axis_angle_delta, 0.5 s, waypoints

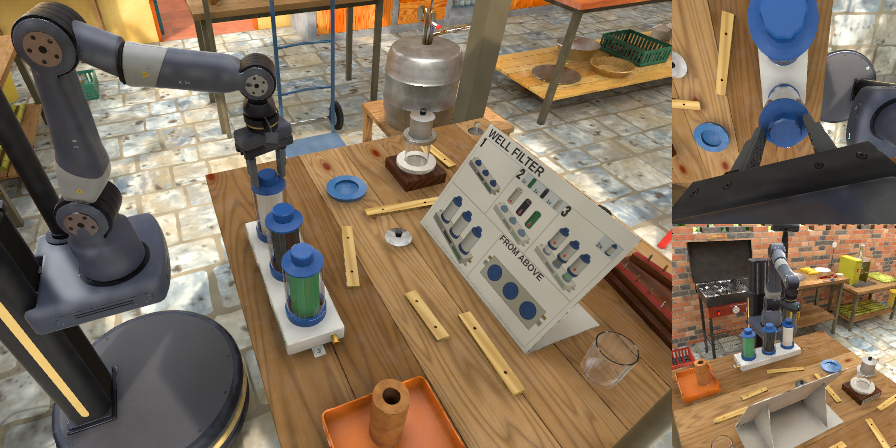R 443 -101 214, -1 0 -100, -96 -27 1, 56. Camera 293 -897 782, 27 70 -67, 93 -36 0

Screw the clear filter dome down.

position: 0.0 0.1 0.0; rotation: 0.00 -0.01 1.00 35.7; gripper: 0.4
